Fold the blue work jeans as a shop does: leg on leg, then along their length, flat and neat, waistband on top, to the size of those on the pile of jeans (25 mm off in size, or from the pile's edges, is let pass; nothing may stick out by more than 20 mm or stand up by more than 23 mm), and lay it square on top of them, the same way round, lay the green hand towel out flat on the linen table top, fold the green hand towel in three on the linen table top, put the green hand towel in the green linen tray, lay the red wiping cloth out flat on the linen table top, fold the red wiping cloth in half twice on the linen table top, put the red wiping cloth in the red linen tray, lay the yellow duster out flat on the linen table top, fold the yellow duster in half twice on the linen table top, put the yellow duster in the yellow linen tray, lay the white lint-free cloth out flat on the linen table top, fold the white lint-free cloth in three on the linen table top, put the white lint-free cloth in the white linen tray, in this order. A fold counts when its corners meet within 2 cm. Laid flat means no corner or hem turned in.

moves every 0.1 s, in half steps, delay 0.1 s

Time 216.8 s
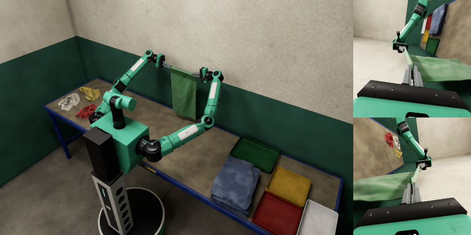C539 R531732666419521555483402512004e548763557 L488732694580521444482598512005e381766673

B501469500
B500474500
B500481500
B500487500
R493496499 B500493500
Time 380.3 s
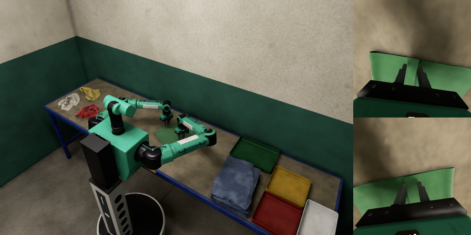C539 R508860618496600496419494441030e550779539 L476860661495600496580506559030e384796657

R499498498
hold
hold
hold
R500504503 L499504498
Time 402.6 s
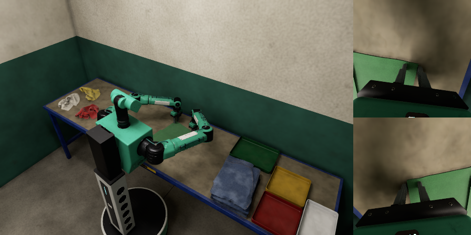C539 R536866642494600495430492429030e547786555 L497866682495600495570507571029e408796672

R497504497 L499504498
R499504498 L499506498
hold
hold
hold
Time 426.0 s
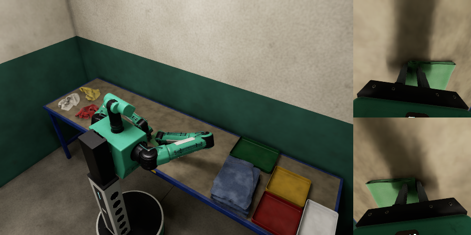C539 R479866586519596519433527431025e546782535 L440866624519596520568472568025e358801669

R503502500503500497500
R502502499503500497493 L503504500503500497493
R501502502503502497500 L503504500503500497500
R503504500503502497493 L500504500503500497492
R503504500503500497500 L500504500
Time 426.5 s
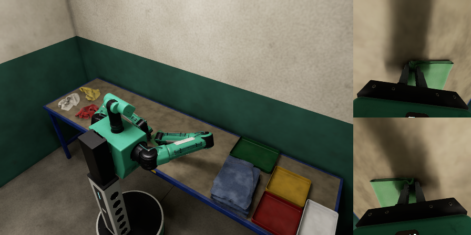C539 R479866587521595522433531432012e546783536 L441866624522595522567469568014e358801669

R503504500502500496496 L501504502502500499493
L501504502503500497500
R503504500503500497495 L500504500503500497494
R503504500503500497495 L500504500502500499494
L500504500502500499495
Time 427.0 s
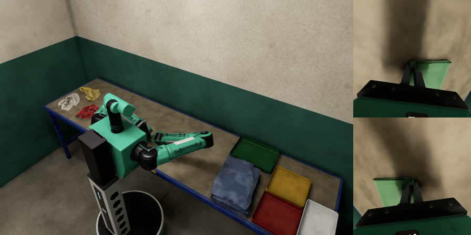C539 R479866587524594525434535433008e545783537 L441865624524594525566465567010e357801669

R502504499
hold
L500504500
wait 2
R504490499 L501492502498498501500
R507474502 L504476505
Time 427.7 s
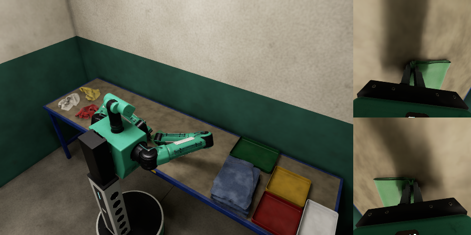C539 R479865587524594525434535433008e545783537 L441865624525593525566464566010e357802669

R507458505 L507460508498498501500
R508448506498500501500 L511450509500498503500
R513444512 L515446514498498504500
R517448517497500503500 L519448515
R523450520497500503490 L521448518498500501500
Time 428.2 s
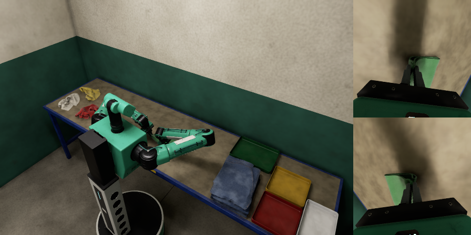C539 R482853590523594524434533433005e547775534 L444854627522595524565467568009e358796670

R523452520498500501500e505460485 L523452520497500503500
R524452522498500501500 L524452522497500503500
R524454524497500503500 L524454524497500503500
R526456527495500504500 L526458527497500503500
R529458528495500504500 L529460528495500504500
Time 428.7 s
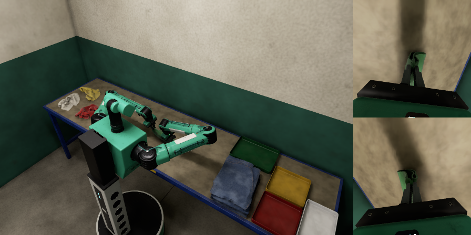C539 R489841597521596521434530431004e548766530 L451841634520596521566471569009e361788672

R529460528495500504500 L529462528495500504500
R529460528497502503500 L529460528495500504500
R529460528497502503500 L528460529495500504500e520474501
R528460526495500504500 L526460527495498504500
R529460528495500504500 L526458527495498504500
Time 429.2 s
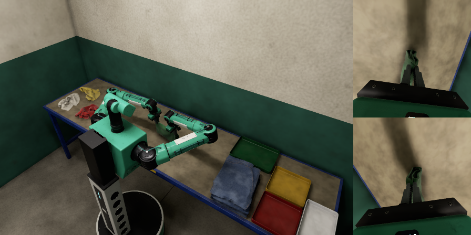C539 R496831604518597518432525431004e549760527 L458832641517597517567476570009e365782672

R529460528497500505500 L528458526497500505500
R528458526497500505500 L529458528497500505500
R527458525495500504500e494482505 L526460527495500504500
R521466518495500504500 L520468520497500503500
R513476512 L512478514497500503500
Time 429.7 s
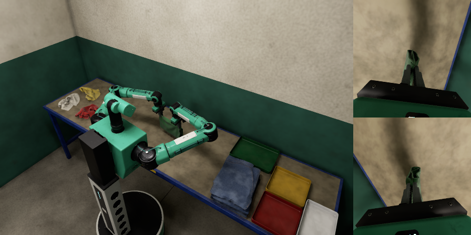C539 R505820612513598513431519430004e548756527 L466821650513598513568482571009e371777672

R507486505498500501500 L507486508
hold
R499498498
hold
hold
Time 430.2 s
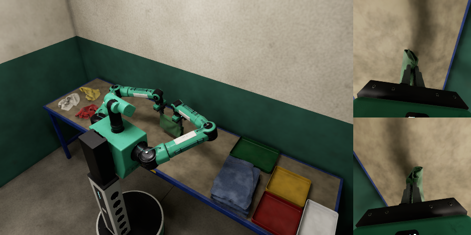C539 R506817614512599512431517429004e548755527 L468819651512599512568483571009e373776672

hold
hold
hold
hold
hold
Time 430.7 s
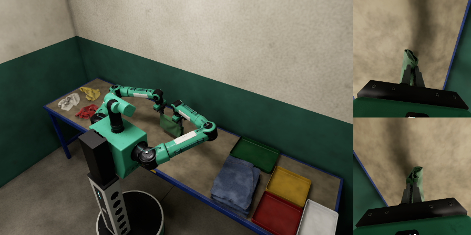C539 R506817614512599512431517429004e548755527 L468819651512599512568483571009e373776672

hold
hold
hold
hold
hold
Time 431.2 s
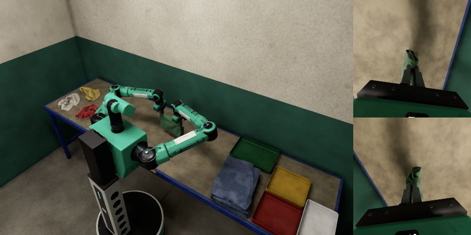C539 R506817614512599512431517429004e548755527 L468819651512599512568483571009e373776672

hold
hold
hold
hold
hold
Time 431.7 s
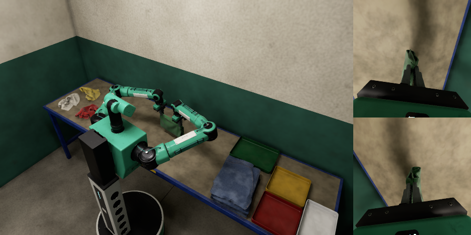C539 R506817614512599512431517429004e548755527 L468819651512599512568483571009e373776672

hold
hold
hold
hold
hold
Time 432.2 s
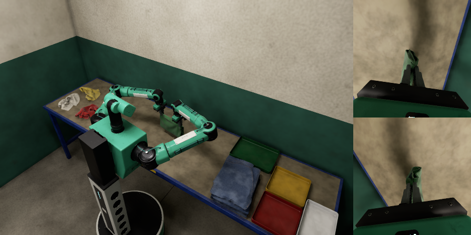C539 R506817614512599512431517429004e548755527 L468819651512599512568483571009e373776672

hold
R511496506 L510494505
R523492517502498499500 L522490516503498500500
R535488528 L532486525504498499500
R540488534503498497500 L536486529503498497500
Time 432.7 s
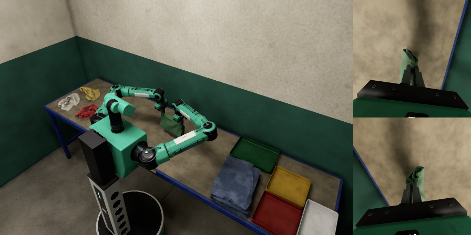C539 R509817616512598513432518429004e548755528 L470818653512599513568483572009e375775672

R543486534503498497500 L540484531503498497500
R543484534503498497500e495496512 L540482531503498497500e532488494
R543486534503498497500e493496514 L540482531505498496500e532486494
R541486535505496496500e493500517 L540484531505498496500
R542486535e492504518 L540484531503498497500
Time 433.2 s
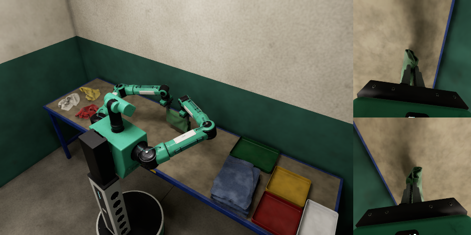C539 R521813627514598515434521428004e546755530 L482814663514598516566479572009e383772670

R544484536503498497500 L540482531503496497500
R544486536503498495500 L539482530505496496500
R540486534503496495500 L536480529505498496500
R532488528 L529484525505498496500
R524490519503498497500 L523490517
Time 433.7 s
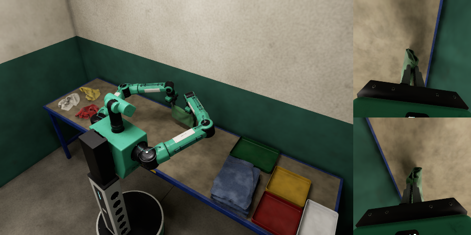C539 R533810637517597518437524427004e544755535 L493809672516597519564476573009e392770668

R512494508 L509494508
hold
L499496498
hold
hold
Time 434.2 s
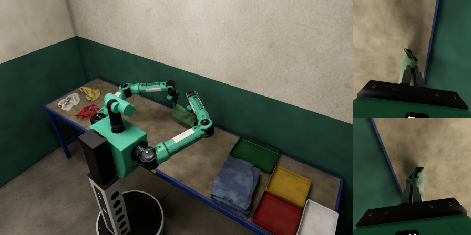C539 R535809639517597519437526427004e544756536 L495809673516597520564474573009e394770667

L499498498502498499500 B500498500
B501493501
B502486501
B503480502
B503474502
